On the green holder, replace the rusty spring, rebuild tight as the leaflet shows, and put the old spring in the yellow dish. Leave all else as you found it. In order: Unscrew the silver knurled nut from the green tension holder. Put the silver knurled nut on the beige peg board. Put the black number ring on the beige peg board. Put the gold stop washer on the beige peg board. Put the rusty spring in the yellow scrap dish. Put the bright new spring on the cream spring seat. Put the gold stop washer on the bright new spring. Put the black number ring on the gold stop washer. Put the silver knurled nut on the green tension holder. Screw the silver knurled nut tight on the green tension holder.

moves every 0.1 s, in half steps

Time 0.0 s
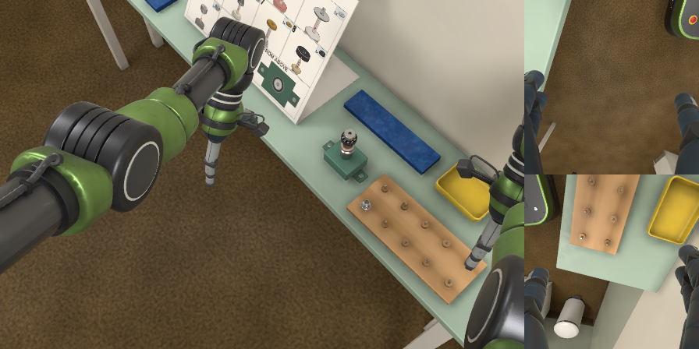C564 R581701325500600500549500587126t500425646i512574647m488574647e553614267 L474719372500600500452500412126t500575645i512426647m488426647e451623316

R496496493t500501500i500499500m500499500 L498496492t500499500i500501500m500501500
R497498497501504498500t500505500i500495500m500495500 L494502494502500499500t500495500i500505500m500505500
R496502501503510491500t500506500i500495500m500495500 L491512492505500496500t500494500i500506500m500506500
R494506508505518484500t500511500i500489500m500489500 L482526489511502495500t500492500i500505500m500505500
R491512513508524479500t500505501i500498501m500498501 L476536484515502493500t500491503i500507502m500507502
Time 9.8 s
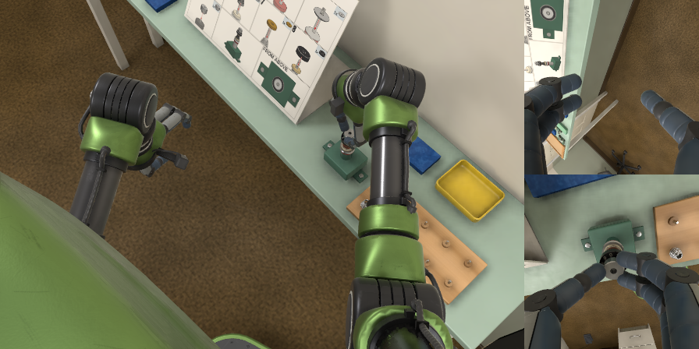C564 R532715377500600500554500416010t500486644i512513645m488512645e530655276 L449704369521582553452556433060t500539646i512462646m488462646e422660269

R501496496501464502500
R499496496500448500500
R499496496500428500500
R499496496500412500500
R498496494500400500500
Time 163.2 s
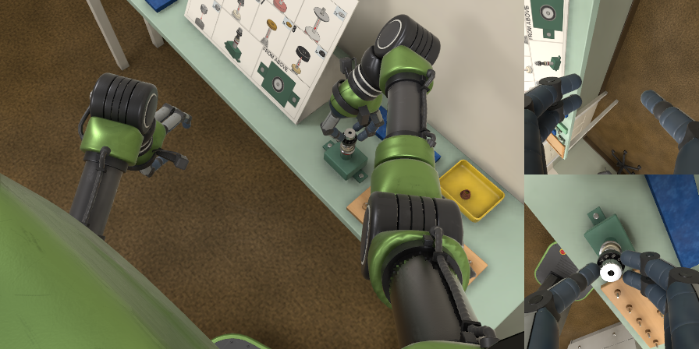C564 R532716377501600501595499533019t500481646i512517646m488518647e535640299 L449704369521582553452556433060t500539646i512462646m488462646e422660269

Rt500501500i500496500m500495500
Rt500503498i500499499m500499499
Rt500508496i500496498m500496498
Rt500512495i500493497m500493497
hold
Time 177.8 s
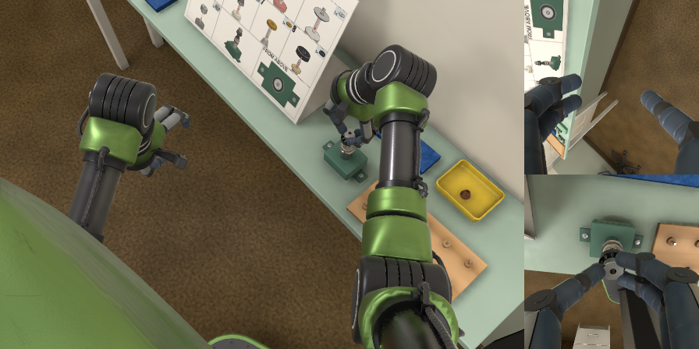C564 R531715377500600498571499430009t500485644i512512645m488512646e531653280 L449704369521582553452556433060t500539646i512462646m488462646e422660269

R506498498504630499500
R504498499504604499500t500511496i500494498m500493497
R504496499504564499500t500501500i500500501m500499500
R503496497504506499500t500499500i500501500m500501500
R503498497501446498500t500497500i500502500m500502500
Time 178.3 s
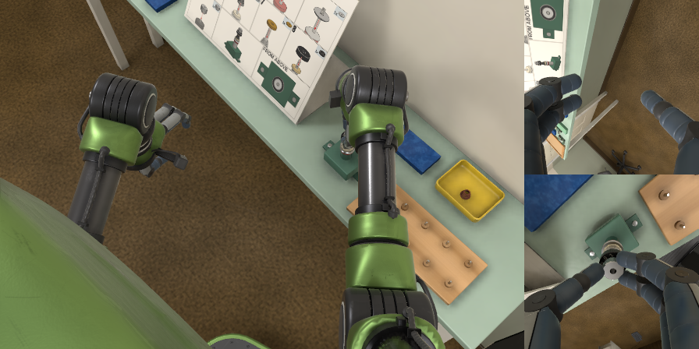C564 R532715377500600500515500401013t500484645i512514646m488514646e528656274 L449704369521582553452556433060t500539646i512462646m488462646e422660269

R503498497499402498500t500497499i500504499m500503499
R501498498500374500500t500496500i500505500m500507500
R498498499501364502500t500495500i500506501
R498498499501360502500t500495501m500505501
R497496497501360502500t500498501i500503501
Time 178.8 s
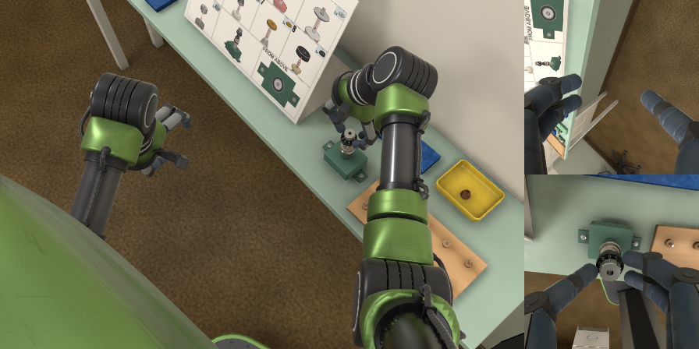C564 R532715377502600500585498447026t500477645i512520646m488520646e532651282 L449704369521582553452556433060t500539646i512462646m488462646e422660269

R497496497499360502500i500502501
R497498497499364502500t500508500i500496500m500496500
R499498496498370501500m500495500
R499496496498396501500i500495500m500495500
R499496496498438501500t500500499i500496500m500495500
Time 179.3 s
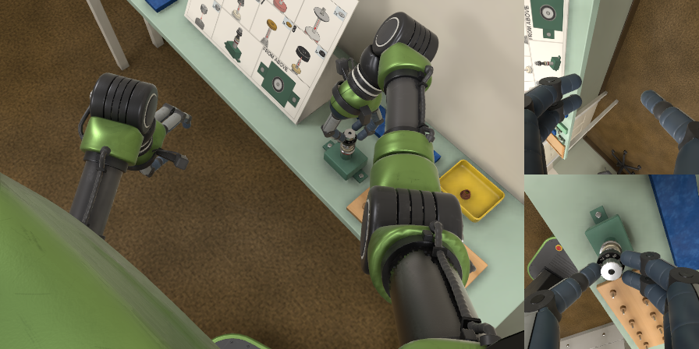C564 R531716377501600501592499539018t500482646i512517646m488517647e535639300 L449704369521582553452556433060t500539646i512462646m488462646e422660269

R501496496498474501500t500499499i500496500m500495500
Rt500506498i500497499m500497499
Rt500515495i500492497m500492496
Rt500522491i500487494m500486494
R501498498500508500500t500521490i500485493m500486493
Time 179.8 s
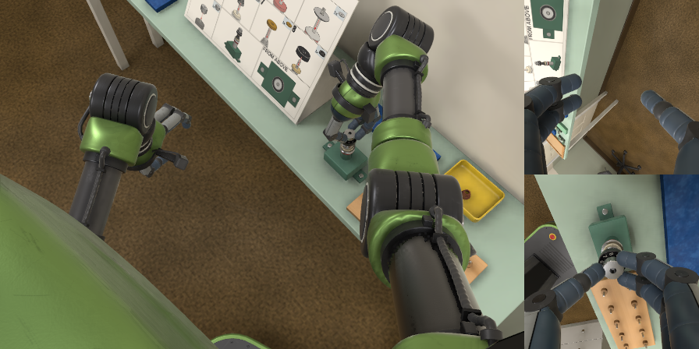C564 R531715377500600500587499550010t500485644i512513646m488512645e535637302 L449704369521582553452556433060t500539646i512462646m488462646e422660269

R502498499500542500500t500521490i500484493m500485494
R502498499500582500500t500520491m500486494
R504496499502616499500
R504496499502632499500i500485494m500487495
R504496501502638501500
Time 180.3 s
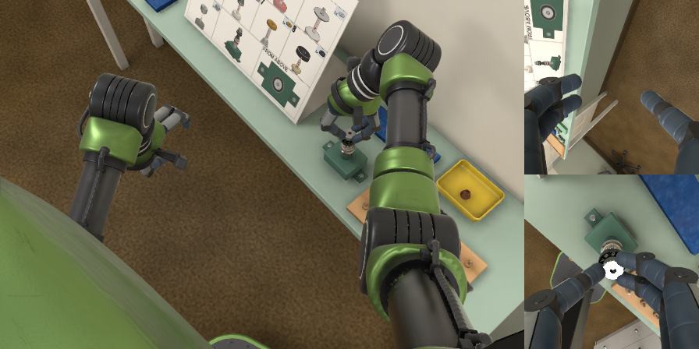C564 R531715377501600500600498495009t500486644i512513645m488511645e534646292 L449704369521582553452556433060t500539646i512462646m488462646e422660269

R504496501502640501500
R504498501502642501500t500519491i500487494m500489495
R506498500504640501500
R506498500504634501500t500518492i500488495m500490496
R508498498504622499500t500514494i500491496m500492497
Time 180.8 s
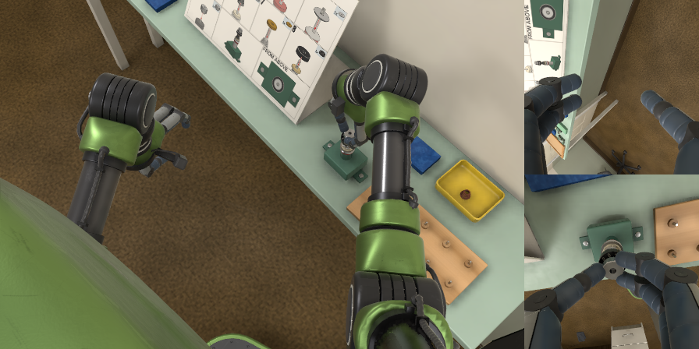C564 R531715377500600498548499413009t500485644i512512645m488511645e530654276 L449704369521582553452556433060t500539646i512462646m488462646e422660269

R506498498504586499500t500505498i500497499m500497499
R506498498504540499500t500499500i500501500m500501500
R505498496502476499500t500498500i500502500m500502500
R503498497502430499500t500497500i500504500m500502500
R501498498502418499500t500497500i500505500m500503500
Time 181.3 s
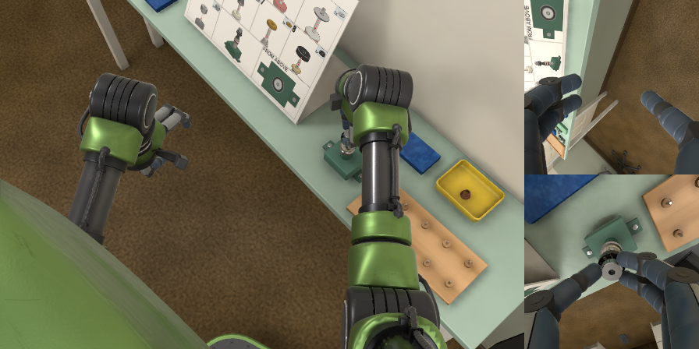C564 R532715377501600499531499405016t500481645i512514645m488514646e529655274 L449704369521582553452556433060t500539646i512462646m488462646e422660269

R500498500502428501500t500495500i500506501m500507500
R499496498501444502500t500495500i500505501
R499496496500450500500t500498501i500504501
R497496497500454500500
R497498497500448500500
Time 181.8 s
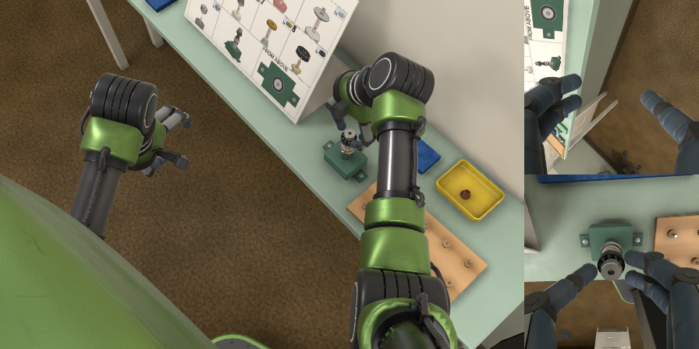C564 R532715377501600500570500428027t500477646i512521647m488521646e531653279 L449704369521582553452556433060t500539646i512462646m488462646e422660269

R499500496498424501500m500501501
R501498498498394501500
R499498498498372501500
R499496498499364502500t500505500i500496500m500496500
R499496496499368502500t500506500i500495500m500494500
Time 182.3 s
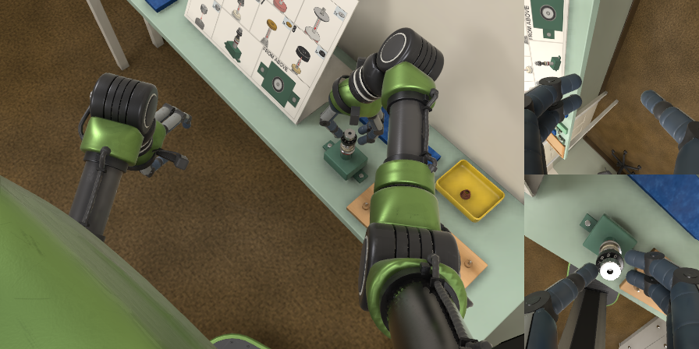C564 R532715377501600500600499496026t500478646i512521647m488521647e534646291 L449704369521582553452556433060t500539646i512462646m488462646e422660269

R498496494499380502500t500506500i500495500m500494500
R496496495498418501500t500501500i500495500m500494500
R499496496498466501500t500503499i500499500m500499500
R501498498500530500500t500508497i500496498m500496498
R501498498500580500500t500515494i500490496m500490496
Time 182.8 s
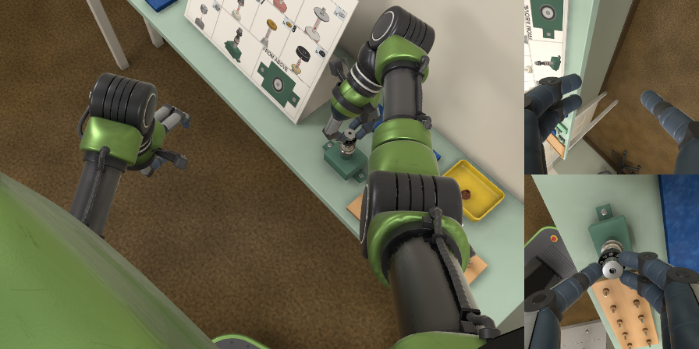C564 R531715377500600500590500544015t500483646i512515646m488515647e535638301 L449704369521582553452556433060t500539646i512462646m488462646e422660269

R502498499502614499500t500520491i500486494m500486494
R502498499502630499500t500521490i500486495m500487495
R502498499502638501500
R502498499502642501500i500489496
R504498499502642501500t500519492
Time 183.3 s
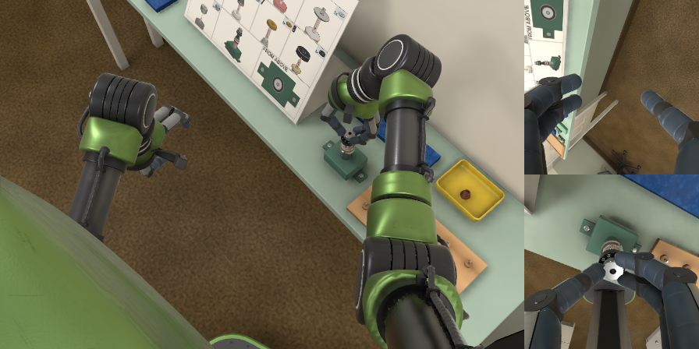C564 R531715377501600499590499456009t500485645i512511645m488512646e533650284 L449704369521582553452556433060t500539646i512462646m488462646e422660269

R504498499502636501500i500490496
R501498498500490500500
Rt500518492i500492497
hold
hold
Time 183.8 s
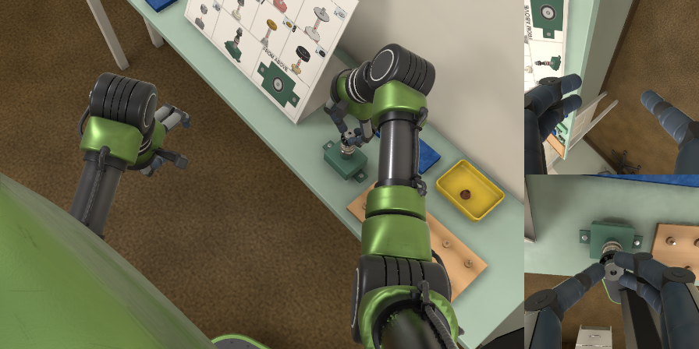C564 R532715378501600498579498439010t500485645i512511645m488514646e532652282 L449704370521582553452556433060t500539646i512462646m488462646e422660269

hold
R500498494502514501500i500492496
R500498494503532503500t500523489i500488494m500483492
R500498494503544503500t500524488i500486494m500482492
R500498494502546501500t500524487i500486494m500481491
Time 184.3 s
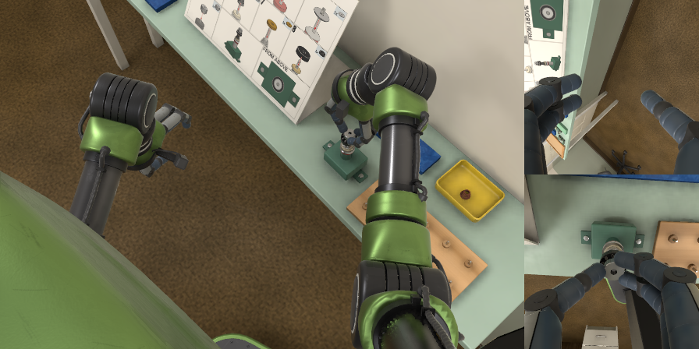C564 R532715377500600500572500431009t500486645i512511645m488513646e532653279 L449704369521582553452556433060t500539646i512462646m488462646e422660269

R500496494502544499500
R500496494500542500500
R498496494500538500500
R498496494500534500500i500490495m500480491
hold
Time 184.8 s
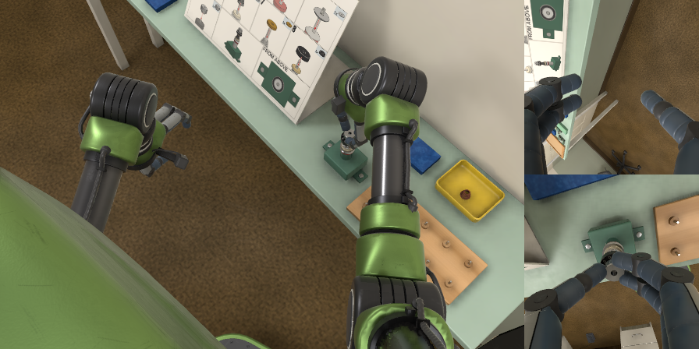C564 R532715378500600500549500413008t500487644i512509645m488514646e530655276 L449704369521582553452556433060t500539646i512462646m488462646e422660269

R498496492502512501500t500523488i500490495m500479490
Rm500478490
hold
R498496492500502500500
hold
R499498496500500500500
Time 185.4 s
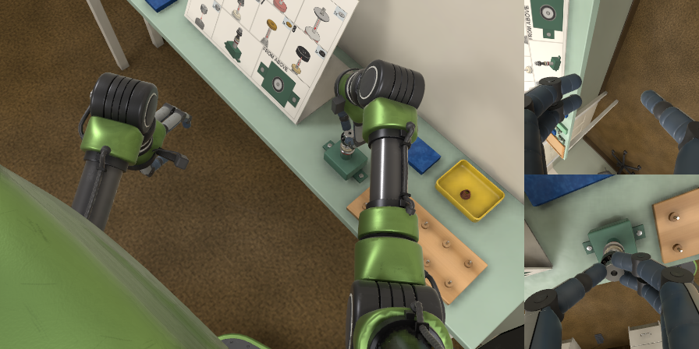C564 R532715378500600501545501411008t500487644i512508645m488514646e530655275 L449704369521582553452556433060t500539646i512462646m488462646e422660269

hold
hold
hold
R499498498500500500500
hold
hold
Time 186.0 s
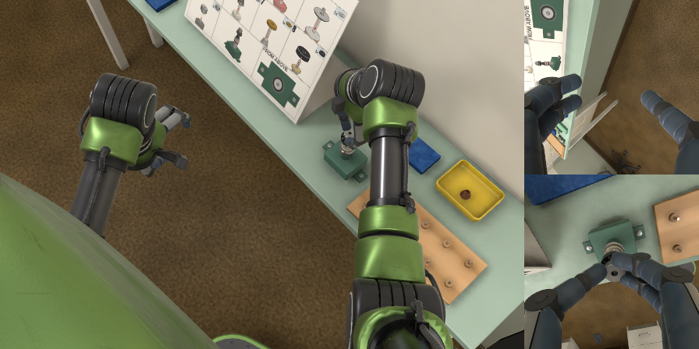C564 R532715378500600500546500411007t500487644i512508645m488515646e530655276 L449704369521582553452556433060t500539646i512462646m488462646e422660269

hold
R498496494500504500500t500516493i500493497m500483493
R496496493500506500500t500505498i500498499m500495498
R496494493500506500500t500499500i500501500m500501500
R496490493t500498500i500502500m500502500
R495474491t500497500i500504500m500503500
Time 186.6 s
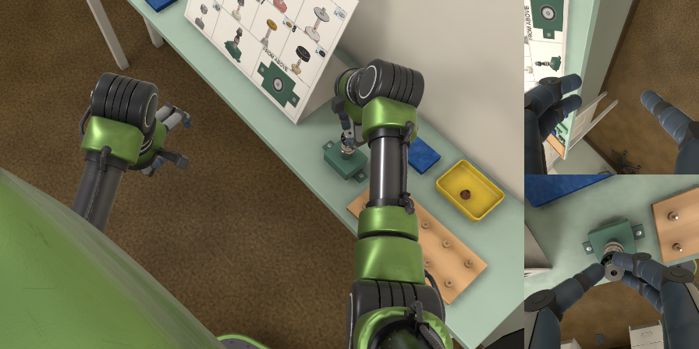C564 R532715378500600500544500410012t500484645i512510645m488517647e530655275 L449704369521582553452556433060t500539646i512462646m488462646e422660269

R498460488t500501500i500501500m500499500
R508452472500498500500t500496500i500507500m500505500
R524458455500496500500t500495500i500508501m500504500
R538468426500494500500t500488501i500515501m500511500
R548476404500490500500t500495501i500507501m500503500
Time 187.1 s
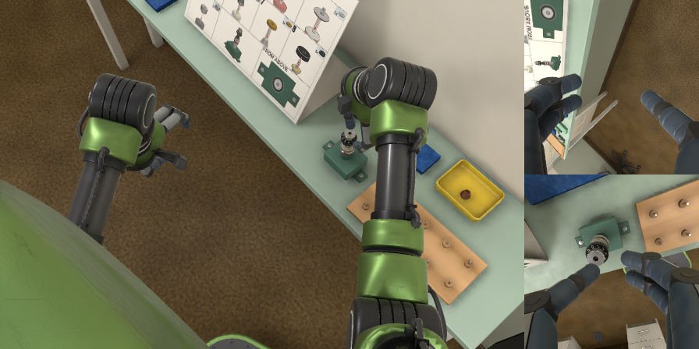C564 R535707371500600501545501411026t500478645i512520646m488522647e530657269 L449704369521582553452556433060t500539646i512462646m488462646e422660269

R553478392500488500500t500490501i500512501m500509500
R551478392500488500500t500496500i500505500m500504500
R542482412t500493500i500508500m500507500
R531488436498494501500
R519494465t500496500
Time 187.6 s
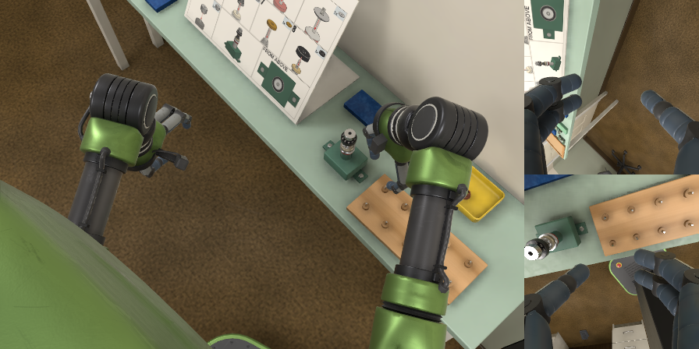C564 R545703351500600501551501414046t500468646i512531646m488531647e530661253 L449704369521582553452556433060t500539646i512462646m488462646e422660269

hold
R503500495
hold
hold
hold
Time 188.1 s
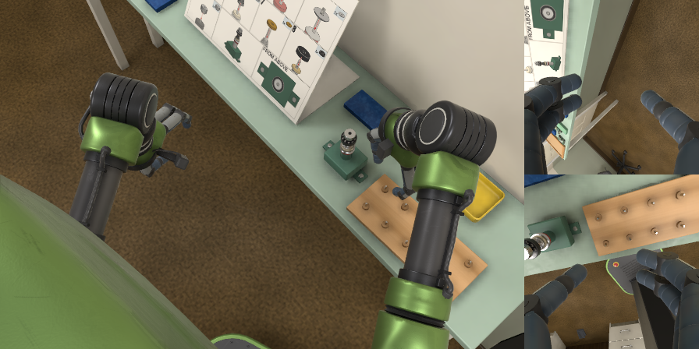C564 R546703349499600500552500415049t500466645i512533646m488533647e530662252 L449704369521582553452556433060t500539646i512462646m488462646e422660269

hold
hold
hold
hold
hold
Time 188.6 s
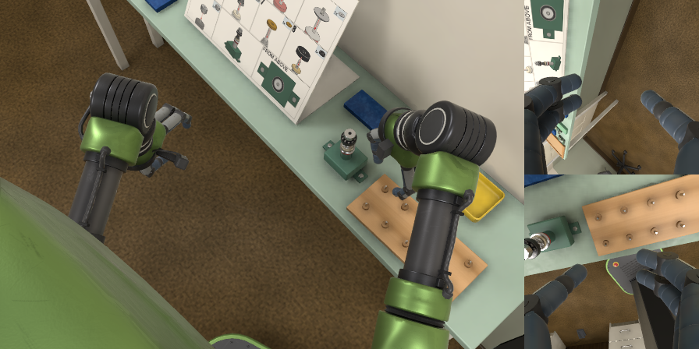C564 R546703349499600500552500415050t500466645i512533646m488533647e530662252 L449704369521582553452556433060t500539646i512462646m488462646e422660269

hold
hold
hold
hold
hold
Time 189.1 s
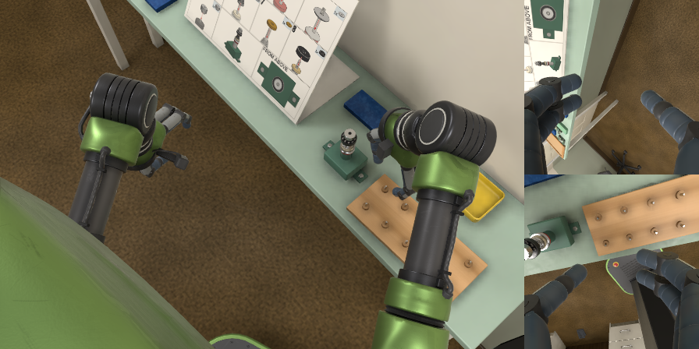C564 R546703349499600500552500415050t500466645i512533646m488533647e530662252 L449704369521582553452556433060t500539646i512462646m488462646e422660269

done
